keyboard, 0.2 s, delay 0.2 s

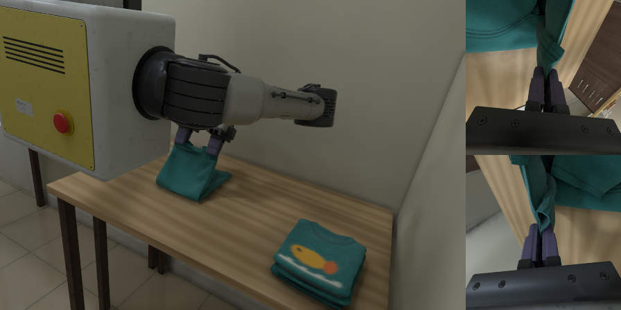R -17 395 922, -25 84 -48, 39 54 75, 4. L -130 396 986, -25 84 -48, -39 -54 -75, 5. Base. Camera 533, 5 40 92, 99 -12 0

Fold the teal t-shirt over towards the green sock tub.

R> d5 f12 w12 k1 x4 L> d6 f11 w12 k1 j1 z2
